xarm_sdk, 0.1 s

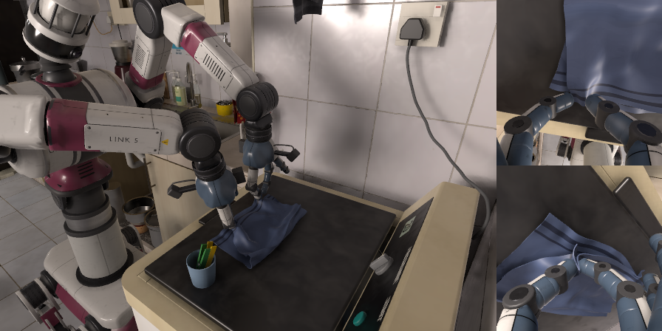R 609 61 43, -2 31 -95, -72 66 23, 0, tips 0 -11 145, 23 77 145, 0 6 147, -23 77 145. L 596 198 40, 0 4 -100, 11 -99 -4, 11, tips 0 16 145, 23 -103 129, 0 -13 147, -23 -102 129. Camera 988 -352 459, -55 70 -46, 80 60 -3
right.set_servo_cartesian([608.6, 60.7, 43.3, 166.7, 12.0, -135.1])
right.set_gripper_position(0)
right.move_thumb(0.0, -10.8, 145.5)
right.move_index(23.0, 77.1, 145.0)
right.move_middle(0.0, 5.8, 147.4)
right.move_ring(-23.0, 77.5, 145.3)
left.set_servo_cartesian([596.4, 198.3, 40.2, -177.7, -0.2, 6.3])
left.set_gripper_position(77)
left.move_thumb(0.0, 15.7, 144.6)
left.move_index(23.0, -102.8, 129.0)
left.move_middle(0.0, -13.5, 146.9)
left.move_ring(-23.0, -102.4, 129.5)

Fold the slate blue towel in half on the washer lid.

right.set_servo_cartesian([608.5, 60.9, 43.3, 165.9, 12.1, -131.5])
right.set_gripper_position(1)
right.move_thumb(0.0, 6.3, 137.4)
right.move_index(23.0, 77.3, 144.9)
right.move_middle(0.0, -20.1, 132.5)
right.move_ring(-23.0, 77.0, 144.7)
left.set_servo_cartesian([590.8, 193.5, 34.8, -177.7, -0.1, 6.8])
left.set_gripper_position(81)
left.move_thumb(0.0, 15.6, 144.7)
left.move_index(23.0, -102.9, 129.2)
left.move_middle(0.0, -13.7, 147.2)
left.move_ring(-23.0, -101.6, 129.6)
